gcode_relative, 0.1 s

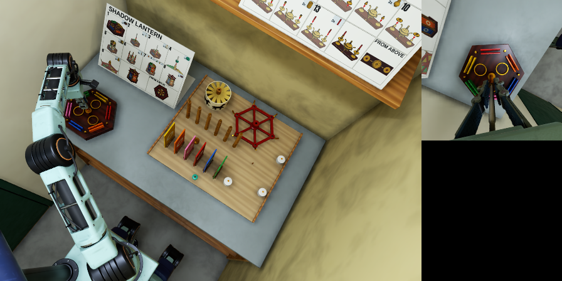R 439 505 122, -1 -1 -100, -73 -68 1, 14. Base. Camera 153 -121 1321, 34 8 -93, 52 -84 12

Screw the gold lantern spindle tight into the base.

G91 G1 X0.0 Y0.0 Z0.0 A-0.2 B-0.1 C-7.6 S0.3
